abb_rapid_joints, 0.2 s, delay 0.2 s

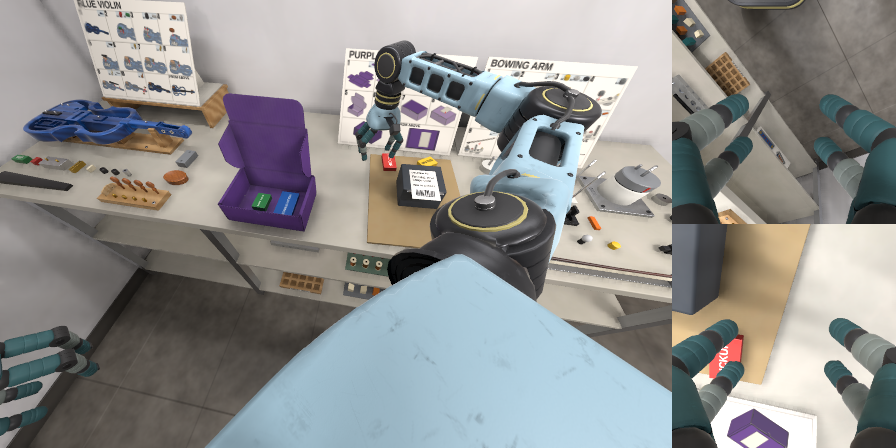R joints 61 90 -60 90 93 -91 -55, 404 -526 127, 0 5 -100, 57 82 4, 65, tips 18 -41 131, 19 40 131, -19 41 131, -19 -41 131. L joints 73 67 -60 129 98 -98 -29, 369 209 176, 0 -14 -99, 0 99 -14, 50, tips 19 33 131, 19 -33 131, -19 -33 131, -19 33 131. Torso joints 702. Base. Head -45 55. Camera 103 -52 541, 40 -41 -82, -71 -70 0
T_ROB_R: MoveAbsJ [60.9,90.1,-59.6,90.4,93.1,-91.2,-55.0], vmax, fine, tool0;
T_ROB_R: g_MoveTo 64.6;
T_ROB_R: Set_thumb [18.4,-40.5,130.7];
T_ROB_R: Set_index [18.6,40.3,130.8];
T_ROB_R: Set_middle [-18.6,40.7,130.8];
T_ROB_R: Set_ring [-18.6,-40.7,130.9];
T_ROB_L: MoveAbsJ [73.0,67.4,-60.4,128.8,97.6,-97.9,-29.0], vmax, fine, tool0;
T_ROB_L: g_MoveTo 50.2;
T_ROB_L: Set_thumb [18.8,33.3,131.3];
T_ROB_L: Set_index [18.6,-33.1,130.9];
T_ROB_L: Set_middle [-18.6,-33.3,130.8];
T_ROB_L: Set_ring [-18.6,32.7,131.1];
Set_torso [701.6];
Set_base [0.0,0.0,0.0];
Set_head [-45.4,55.0];

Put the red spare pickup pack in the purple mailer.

T_ROB_R: MoveAbsJ [61.9,81.1,-57.5,62.4,84.4,-92.2,-63.4], vmax, fine, tool0;
T_ROB_R: g_MoveTo 68.0;
T_ROB_R: Set_thumb [18.4,-42.2,130.8];
T_ROB_R: Set_index [18.6,42.4,130.8];
T_ROB_R: Set_middle [-18.6,42.6,130.8];
T_ROB_R: Set_ring [-18.6,-42.1,130.9];
T_ROB_L: MoveAbsJ [73.0,67.5,-60.4,128.8,97.6,-97.9,-29.1], vmax, fine, tool0;
T_ROB_L: g_MoveTo 50.3;
T_ROB_L: Set_index [18.6,-33.8,131.6];
T_ROB_L: Set_middle [-18.6,-32.8,131.2];
T_ROB_L: Set_ring [-18.6,33.0,131.1];
Set_base [-0.1,-0.2,0.0];
Set_head [-45.3,55.0];
